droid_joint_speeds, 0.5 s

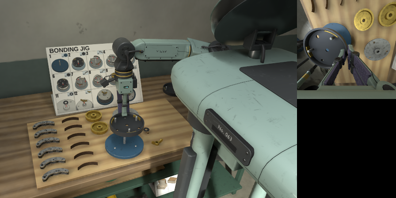R joints 39 111 -73 121 -59 94 3, 545 167 135, -9 -1 -100, 99 -13 -8, 6. Torso joints 610. Base. Camera -271 462 726, 77 -37 -52, -39 -92 8

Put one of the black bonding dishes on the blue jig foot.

[-0.02, 0.00, -0.01, -0.01, 0.00, -0.02, 0.03, 1.00, 0.000, 0.000, 0.000, 0.000]
